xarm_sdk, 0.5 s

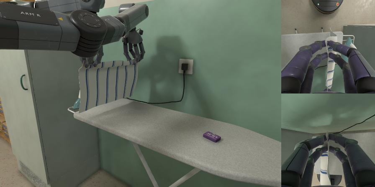R 887 -146 1151, 37 10 -93, -4 -99 -12, 0, tips 19 -7 177, 22 8 176, -22 7 176, -22 -9 177. L 568 -130 1159, 1 13 -99, 6 99 13, 0, tips 21 7 176, 22 -6 176, -22 -6 176, -22 10 177. Camera 67 -763 1240, 79 55 -27, 58 -82 1
right.set_servo_cartesian([886.8, -145.7, 1151.4, -172.8, -21.2, -4.7])
right.set_gripper_position(0)
right.move_thumb(19.4, -6.7, 177.1)
right.move_index(22.1, 7.5, 175.7)
right.move_middle(-22.1, 7.2, 176.4)
right.move_ring(-22.1, -8.8, 176.7)
left.set_servo_cartesian([568.1, -129.5, 1158.8, 172.8, 0.2, 176.5])
left.set_gripper_position(0)
left.move_thumb(21.2, 7.4, 175.7)
left.move_index(22.1, -6.0, 176.1)
left.move_middle(-22.1, -6.4, 176.3)
left.move_ring(-22.1, 9.7, 176.6)

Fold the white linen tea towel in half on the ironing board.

right.set_servo_cartesian([887.4, -237.1, 1075.1, -169.6, -21.7, -4.0])
right.move_thumb(22.0, 25.9, 157.8)
right.move_index(22.1, -34.7, 148.7)
right.move_middle(-22.1, -35.3, 147.8)
right.move_ring(-22.1, 34.0, 148.7)
left.set_servo_cartesian([560.1, -226.8, 1083.7, 170.2, -0.1, 177.9])
left.move_thumb(22.1, -21.6, 158.2)
left.move_index(22.1, 35.5, 147.4)
left.move_middle(-22.1, 35.4, 148.3)
left.move_ring(-22.1, -32.8, 148.3)
